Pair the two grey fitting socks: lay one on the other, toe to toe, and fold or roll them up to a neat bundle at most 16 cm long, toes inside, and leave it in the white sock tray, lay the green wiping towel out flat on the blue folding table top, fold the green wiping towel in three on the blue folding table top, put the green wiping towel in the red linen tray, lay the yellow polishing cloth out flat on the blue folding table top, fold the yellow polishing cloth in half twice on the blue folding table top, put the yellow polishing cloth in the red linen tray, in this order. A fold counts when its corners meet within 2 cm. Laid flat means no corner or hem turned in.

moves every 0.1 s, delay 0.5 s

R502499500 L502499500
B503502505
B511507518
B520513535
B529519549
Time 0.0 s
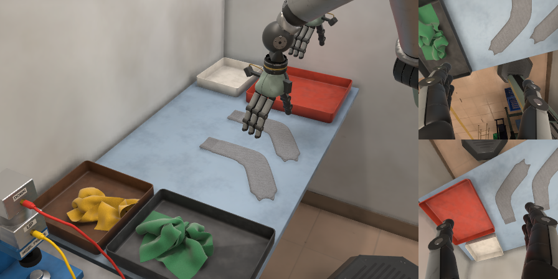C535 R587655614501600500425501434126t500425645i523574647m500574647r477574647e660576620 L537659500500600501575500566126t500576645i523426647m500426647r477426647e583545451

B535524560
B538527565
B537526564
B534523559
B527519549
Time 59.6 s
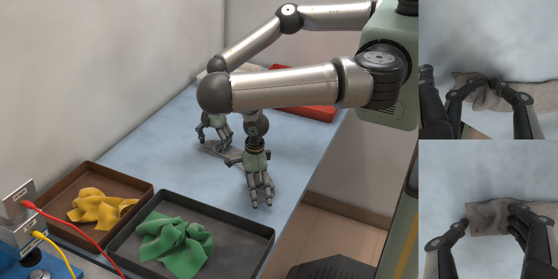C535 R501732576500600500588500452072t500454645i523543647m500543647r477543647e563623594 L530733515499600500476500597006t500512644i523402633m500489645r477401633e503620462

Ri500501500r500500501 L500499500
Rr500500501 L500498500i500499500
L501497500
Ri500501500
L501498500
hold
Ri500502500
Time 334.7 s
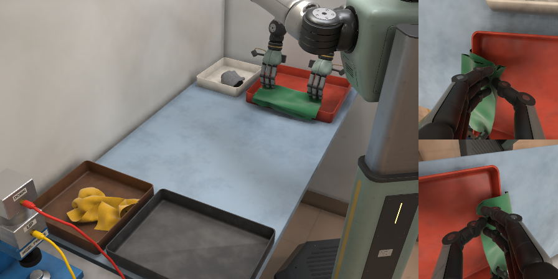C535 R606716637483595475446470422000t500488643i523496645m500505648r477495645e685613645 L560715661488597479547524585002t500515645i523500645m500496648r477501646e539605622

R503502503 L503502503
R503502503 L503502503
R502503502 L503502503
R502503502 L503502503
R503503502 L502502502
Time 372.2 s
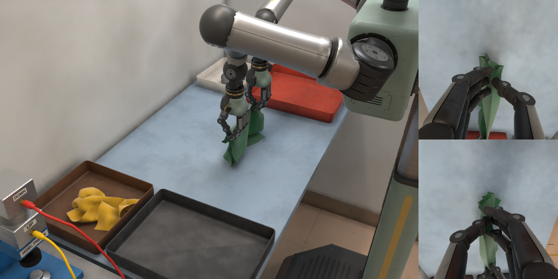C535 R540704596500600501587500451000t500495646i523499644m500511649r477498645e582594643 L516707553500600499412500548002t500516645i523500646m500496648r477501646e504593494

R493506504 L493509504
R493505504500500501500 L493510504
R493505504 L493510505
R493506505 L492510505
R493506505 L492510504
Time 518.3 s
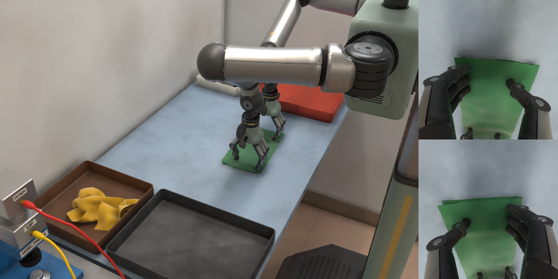C535 R551732595499600500590501456065t500458645i523541647m500541647r477541647e581617647 L531732549500600499410500543066t500542645i523459647m500459647r477459647e502617498

Rt500502500i500498500m500498500r500498500 Lt500498500i500501500m500502501r500501500
Rt500505500i500495500m500495500r500495500 Lt500495500i500505500m500505501r500505500
R501502499 Lm500505500
Rt500505500i500495500m500495500r500495500 Lt500495500i500505500m500505500r500505500
R500501500t500505499i500495500m500495500r500495500 Lt500495500i500505500m500505500r500505500
R500501500t500505499i500495500m500495500r500495500 Lt500495500i500505500m500505500r500505500
Rt500505500m500495500r500495500 Lt500495500i500505500m500505500r500505500
Rt500505500i500495500m500495500r500495500 L500501500t500495500i500505500m500505500r500505500
Rt500505500m500495500r500495500 Lt500495500i500505500m500505500r500505500
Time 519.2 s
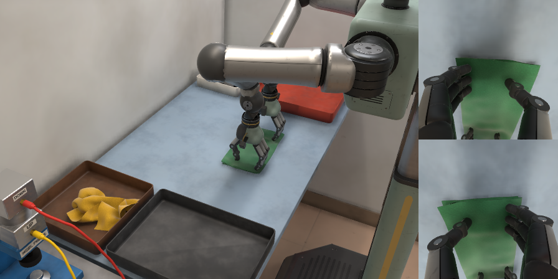C535 R551732595500600500590500456059t500461645i523539646m500538647r477538647e581617646 L531732549500600499410500543058t500539645i523463646m500463647r477463647e502617498

Rt500505500i500496501m500495500r500495500 Lt500495500m500505500r500505500
Rt500505500i500496501m500495500r500495500 Lt500495500i500504500m500505500r500505500
Rt500505500i500496500m500495500r500495500 Lt500495500i500504500m500505500r500505500
Rt500505500i500495500m500495500r500495500 Lt500495500i500504500m500505500r500505500
Rt500505500i500495500m500495500r500495500 Lt500495500i500504501m500505500r500505500
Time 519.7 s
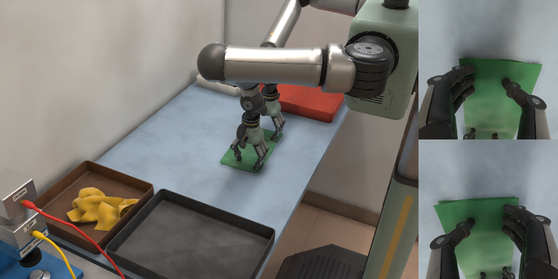C535 R551732595499600500590500456047t500468645i523534646m500533647r477531647e581617647 L531732549500600499410500543047t500533645i523468646m500469647r477468647e502618498

Rt500505500m500495500r500495500 L500502500t500495500i500504501m500505500r500505500
Rt500505500i500496500m500495500r500495500 Lt500495500i500504500m500505500r500505500
R500502500t500505500i500496500m500495500r500495500 Lt500495500i500505500m500505500r500505500
Rt500505500m500495500r500495500 Lt500495500i500505500m500505500r500505500
Rt500505500i500496501m500495500r500495500 L500501499t500495500m500505500r500505500
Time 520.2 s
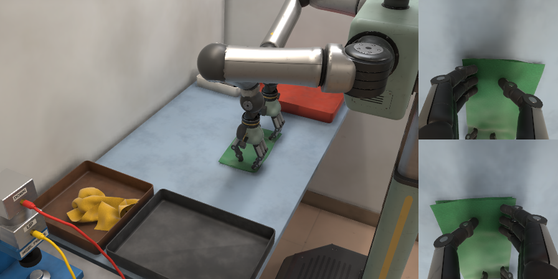C535 R551732595499600500590501456035t500474645i523529646m500527647r477525647e581617647 L531732549500600499410500543034t500526645i523473646m500475647r477475646e502618498

Rt500505500m500495500r500495500 Lt500495500i500504500m500505500r500505500
R501501500t500505500i500497501m500495500r500495500 Lt500494500i500504500m500506500r500505500
Rt500505500i500496500m500495500r500495500 L500502500i500504500r500505500
Rt500505500i500496500m500495500r500495500 Lt500494499i500504500m500506499r500505500
Rt500505500i500496500m500495500r500495500 Lt500494499i500504500m500502499r500505500
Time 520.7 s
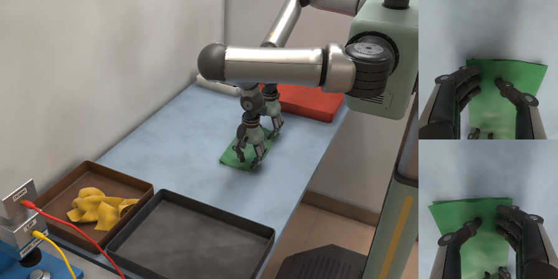C535 R551732595499600500590501456022t500481645i523523646m500521646r477518647e581617647 L531732549500600499410500543022t500520645i523479646m500481647r477481646e502618498

Rt500505500i500496500m500495500r500495500 L500502499t500494499i500504500r500505500
Rt500505500i500496501m500495500r500494500 L500501499t500494500i500504501r500505500
Rt500505500m500495500r500494500 Lt500495500i500504500r500505500
Rt500506499i500495500m500494499r500494499 L501502499t500495500i500505500r500505500
Rt500501499i500494499m500493499r500494499 L501502499t500494500i500506500r500505500
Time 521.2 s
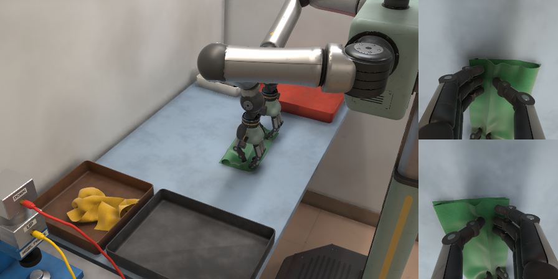C535 R551732595499600500590501456010t500486645i523519646m500514647r477512647e581617647 L531732549500600499410500543013t500515645i523484646m500484647r477488647e502618498

Rm500493499r500494499 Lt500498500r500506500
Ri500494500m500497499 Lt500499499i500506499r500506499
Ri500495500 Lt500500499i500507499r500505499
R500501500i500495500 Li500507499
Rt500502499i500494500 L500501499
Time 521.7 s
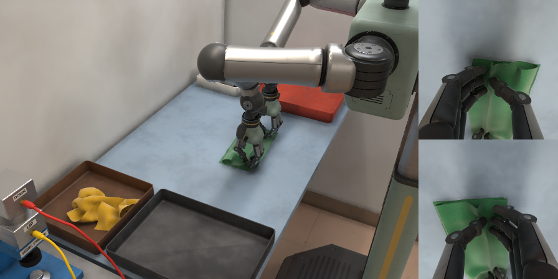C535 R551732595499600500590501456004t500490646i523516647m500511648r477505647e581617647 L531732549499600499410500543007t500510646i523487647m500485646r477494647e502617498

Li500506499
R501502500i500495500 Li500505500
Ri500494499 L501502499t500497499i500501500m500501500r500503499
R501501500i500494499 Lt500494498i500501499m500503500r500505498
Ri500498499r500499499 Lt500491496i500502498m500504499r500506497
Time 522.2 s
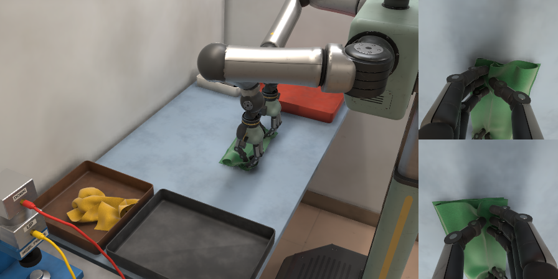C535 R551732595499600500590501456004t500488646i523510647m500510647r477502647e581617647 L531732549499600499410500543007t500510645i523494647m500485646r477497647e502617498

Rt500506498i500498499m500496499r500497499
R500502500t500509496i500497498m500494498r500495498
Rt500510496i500496498 Lr500505498
hold
R501501500
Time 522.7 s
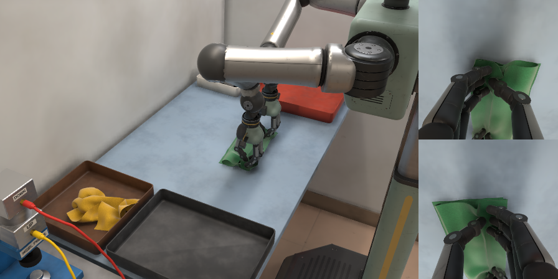C535 R551732595499600500590501456005t500487646i523505647m500509647r477502647e581617647 L531732549499600499410500543003t500508644i523497646m500487646r477498647e502618498

L500502498
R501502500
hold
hold
hold
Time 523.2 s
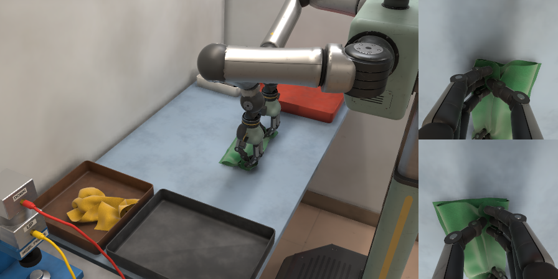C535 R551732595499600500590501456002t500489645i523501645m500509647r477501647e581617647 L531732549500600499410500543001t500506643i523498645m500487646r477499647e502618498

hold
hold
R501501500
R501500500 L499500499
R501499500 L499499499
R501498500 L500498499
R501497500501500500500 L501497499
R501497501 L501497499
R501497500i500499500 L500496498
R501498500
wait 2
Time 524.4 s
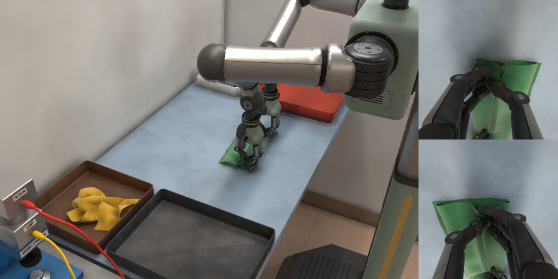C535 R551732595499600500590501457000t500491644i523501645m500509647r477501647e581616647 L531732549499600499410500543001t500506643i523499645m500487646r477500646e502617497

Rt500503498i500503500m500497498r500500499 Lt500499499i500497500m500500499r500500499
Rt500488501i500518503m500511500r500516502 Lt500514502i500482503m500489501r500484502
Rt500472501i500534502m500524500r500528501 Lt500531502i500469502m500477501r500467501
Rt500467501i500537501m500530500r500532500 Lt500533502i500466501m500476501r500463500
Lt500527500m500481500
Rm500514499r500518499 Lt500516499i500485499r500484498
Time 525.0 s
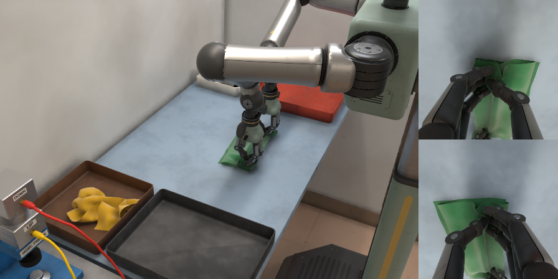C535 R551731595499600501590501457000t500491644i523501645m500509647r477501647e581616647 L531730549499600499410500543001t500506643i523499645m500487646r477499647e502617497

Lr500493499
hold
hold
Rr500502500 Lm500499500
Rr500502500
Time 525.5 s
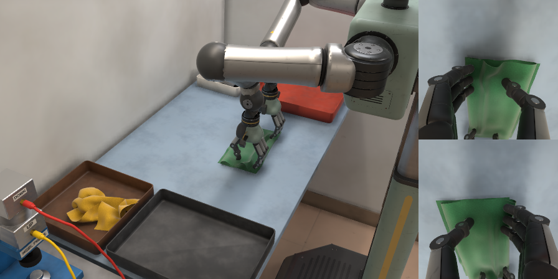C535 R551731595499600501590501457060t500460645i523539647m500538647r477534647e581616647 L530731549499600499410500543060t500539645i523462647m500461647r477462647e502617497

Rr500502500
Rr500502500
Rr500502500
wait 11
Rr500501500
Rr500500501
Rr500499500
Rr500499500
R500499500500500499500 L501500500500500499500
R500500500499500498500r500501500 L500500501499500498500
R499500500499500498500 L499500501499500497500
R498501501499500498500 L498500501
R497500501 L497500501499500499500
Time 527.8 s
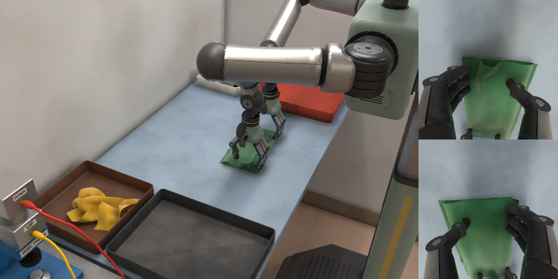C535 R551731595499600501590501457066t500457645i523541647m500541647r477541647e581616647 L530731549499600499410500543065t500543645i523459647m500459647r477459646e502617497

R497500501500500499500 L497500501
R498500501 L497500501
R498500501 L497500501
R498499501 L497500501
R497499501 L498500501
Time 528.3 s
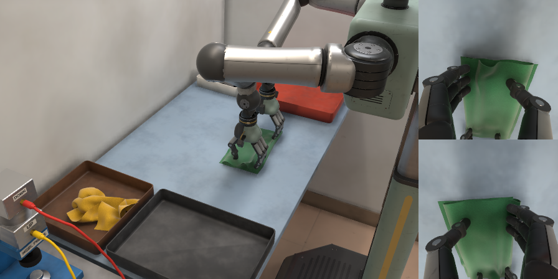C535 R550731595502600499590497457066t500457645i523541647m500541647r477541647e581616646 L529731550503600498410504543066t500543645i523459647m500459647r477459646e502617497

R497499501 L498499501
R498499501 L499499501
hold
L500499500
hold
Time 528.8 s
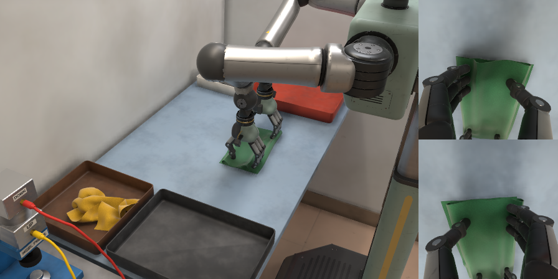C535 R548731596503600499590497456066t500457645i523541647m500541647r477541647e580616646 L527731550503600497410504543066t500543645i523459647m500459647r477459646e502617497

hold
hold
L501500500
R500501500 L502501500501500500500
R501502499 L502502500
R501502499
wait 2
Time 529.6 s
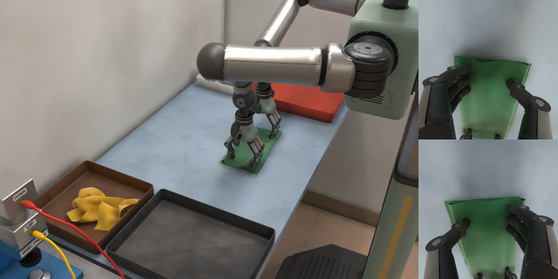C535 R548731597503600499590497456066t500457645i523541647m500541647r477541647e580616646 L527731551503600497410504543066t500543645i523459647m500459647r477459646e502617498

hold
R501500500 L501501499
R501501500 L501502499
R501502499 L501502499
R501503499 L501503499
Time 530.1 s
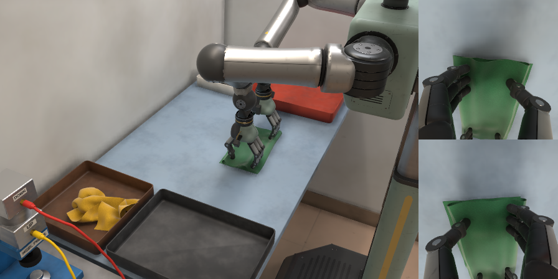C535 R548732597503600499590497457066t500457645i523541647m500541647r477541647e580617646 L527732551503600498410504543066t500543645i523459647m500459647r477459646e502618497

hold
L501502499
L501502499500501499500
hold
L501502499500500500500
Ri500499500
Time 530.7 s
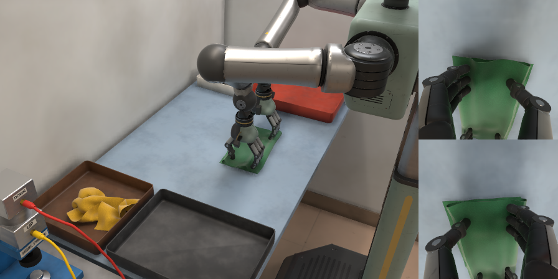C535 R548733596502600499590498456066t500458645i523541647m500541646r477541647e580617646 L527732551503600498410504543066t500543645i523459646m500459647r477459646e502618497

Rt500499501 Lm500499500
hold
R501502500500500501500 Li500499501
hold
hold
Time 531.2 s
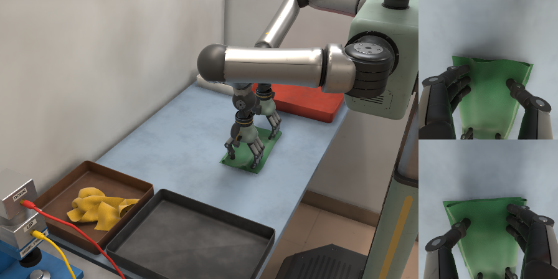C535 R548733596502600499590498456066t500458645i523541647m500541646r477541647e580617646 L527732551503600498410504544066t500543645i523459646m500459647r477459646e502618497

Lt500500501
Rt500498500r500499500 L501503499
hold
hold
Rt500501500i500498500m500498500r500498500 Lt500498500i500501500m500501500r500502500
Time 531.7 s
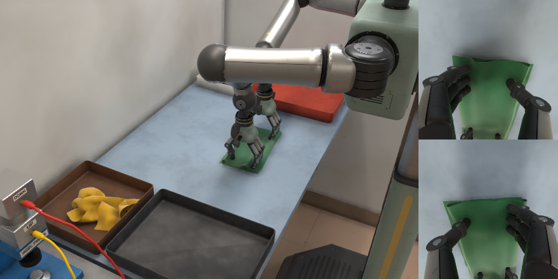C535 R548733597501600500590499456066t500458645i523541646m500541646r477541647e581617646 L527732551503600498410504544066t500542645i523459647m500459647r477459646e502618497

Rt500505500i500495500m500495500r500495500 Lt500495500i500505500m500505500r500505500
R501503500t500509500i500491500m500491500r500492500 L502502499t500492500i500509500m500509500r500509500
Rt500512500i500488500m500489500r500489500 Lt500488500i500512500m500511500r500511500
R502502499t500502500i500499500m500499500r500499500 Lt500498500i500501500m500501500r500501500
Rt500506499i500498500m500498500r500497500 L501503499500500499500t500494499i500502500m500502500r500502500
Rt500510498i500496499m500496499r500495499 Lt500491498i500504499m500504499r500504499
L501502499i500505499m500506499
Lt500492499
R502502500500500499500t500506499i500496500m500496500r500496500 Lt500494499i500505500m500504500r500504500
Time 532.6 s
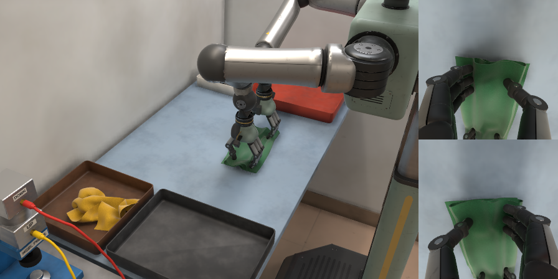C535 R547733597501600500590499456051t500464645i523533646m500532647r477533647e581617646 L527732551503600498410504544051t500535645i523466647m500467647r477468646e502618498

Rt500505500i500496501m500496500r500496500 L501502499t500495499i500505500m500504500r500504500
R501502500i500496500m500496500r500496500 Lt500495499m500504500r500504500
Rt500504500i500496500m500496500r500496500 Lt500496500i500504500m500504500r500504500
Rt500502500i500496500
Rt500500501 Lt500500501i500503501
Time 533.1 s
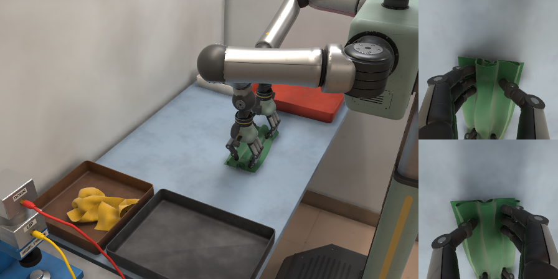C535 R548733597502600499590498456038t500473643i523530645m500529646r477529646e580617646 L527732551504600498410505544039t500527644i523470645m500471646r477472646e502618497

L500502500500500500500
Rt500499501i500499501
Rm500500501 Lt500502501r500500501
Rm500499501 Lt500501501r500501501
R501503499499499499500t500503499i500497500m500497500r500497500 L500502499500500499500t500497500i500503500m500503500r500503500
Rt500506499i500496500m500496500r500496500 L500502499500500498500t500495499i500505500m500504500r500504499
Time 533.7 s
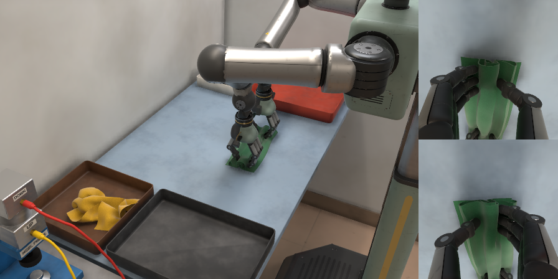C535 R548733597502600499590498456030t500477644i523525645m500524646r477524646e580617646 L527733551504600498410505544030t500523643i523473646m500475646r477476646e502618498

R500502500r500496500 L500502500500500498500t500494499m500504500
Rt500505499i500496499m500497499 L500502500499500498500i500505500m500503500r500503500
R501502500500500499500t500504499i500496499m500496499r500496499 Lt500496500m500503500r500503500
Rt500504500i500496500 L501502499t500496500i500504500m500503500r500503500
Rt500503500 Li500504500m500503500r500503500
Rm500498500r500497500 L501502499500500499500t500496499i500504499m500503499r500503499
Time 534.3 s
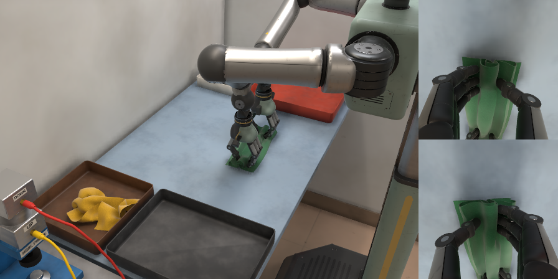C535 R548733596503600499590497457024t500480643i523522646m500521646r477521646e580617646 L527732551507600497410507544024t500521643i523477646m500478646r477479646e502618497

R501502500499500499500t500503499i500497500m500497500 Li500504499m500503499r500503499
Rr500497500 Lt500496499i500504499
Rt500504499i500497500m500497500 Lr500502500
R502502499 L501501499500500499500i500503500m500502500r500502500
Rr500498500 L501502499
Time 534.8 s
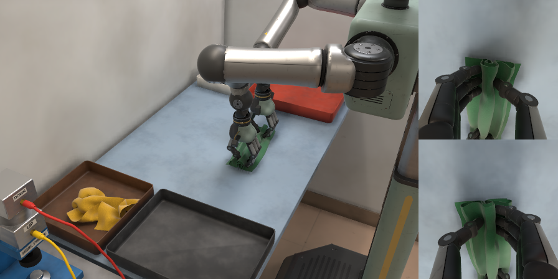C535 R547733597504600499590496457018t500483643i523519645m500518645r477518645e580617645 L527733551508600496410509543017t500517643i523480646m500482646r477482646e502618498

R502503499500500499500i500498500m500497500 Lm500503500r500502500
Ri500498500r500498500 L501502499499500499500i500503500r500502500
R501502500499500499500t500504500
Ri500498500 Lt500497500r500502500
Rt500504499i500497500m500497499r500498500
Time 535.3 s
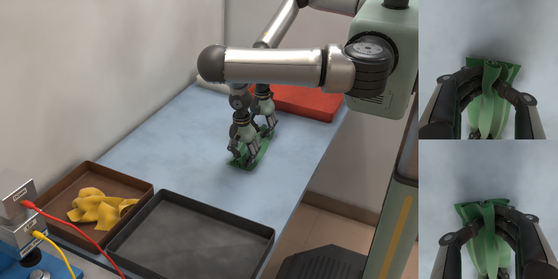C535 R547733597505600498590495457015t500484643i523517645m500517646r477516645e580617645 L527733551509599496410510543014t500515643i523482645m500483645r477484645e502619497

Rt500504499m500496499 L501502499500500499500m500503500
Rr500497500 Lt500497499i500502500m500504499r500503499
Rt500504499 L501502499t500496499i500503500
Ri500497499m500496499
Rr500498499
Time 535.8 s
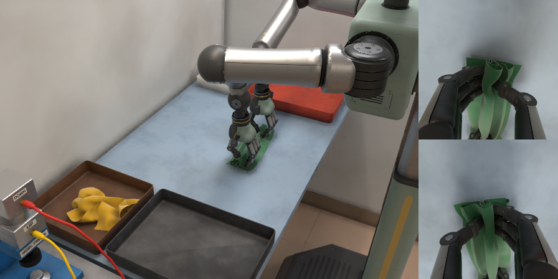C535 R547733597506600497590494457013t500485643i523516646m500516646r477515646e580617645 L527733551510599495411511543013t500515643i523484645m500483646r477485646e502619498

Rt500505499m500496499
Ri500498500 Lm500504499
hold
L501501499
R502502499m500495499r500498500
L500501499
R503501499 L500500499r500502500
Ri500498499r500497499
R502500500t500505498 L501499499
Lt500496499m500505499
R502500499500500499500i500498500 Lr500502499
R502499499 L501499499i500502499
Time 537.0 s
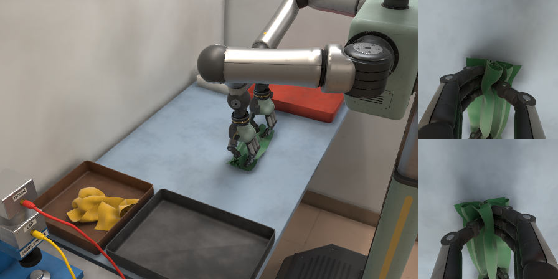C535 R547733597506600497590494457012t500486644i523514646m500516647r477513646e580617645 L527732551511599495411512543012t500514643i523485646m500484646r477486645e502619498

R501498499 L501497499i500502500
R501496499 L501495499r500502500
R500495500 L501495499
R500493500t500504499m500496499 L501494500t500496499
R500490500m500496499 L501492500m500505499
R501489500r500498500 L501490499i500501499r500502499
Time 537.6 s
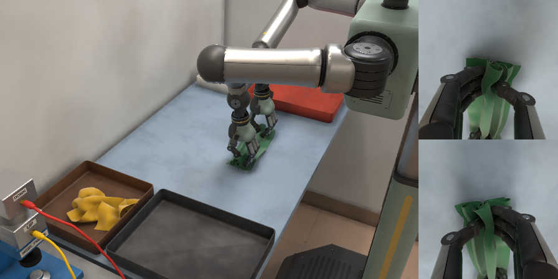C535 R548732597507600497590493457011t500487643i523512646m500515647r477513646e580617645 L527732551511599495411512543011t500513643i523486645m500484646r477487645e502618497

R501489500t500503499i500499500 L501489499t500496499
R501489499t500503499m500497499r500498500 L501488500i500502499m500506498r500503499
R501489499 L501488500i500501500
R501489499i500499500m500496499 L501489499
R500489499 L501489499t500496499i500501500
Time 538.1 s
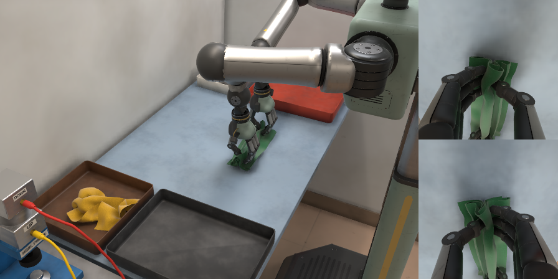C535 R547729597507600497590493457006t500489643i523512645m500513646r477512645e581615646 L527729551511599495411512543010t500512643i523487646m500484647r477488646e502616496

R500492500i500499500 L500491500
Rt500503500r500498500
Lt500495498
Rt500504499i500499500 L501500499
Ri500498500m500496499
